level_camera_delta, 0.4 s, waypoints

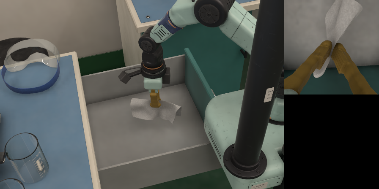R -18 773 739, 0 100 0, 10 0 99, 2. Camera 889, -5 71 70, 100 7 0

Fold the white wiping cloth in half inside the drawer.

R499499497500500500502
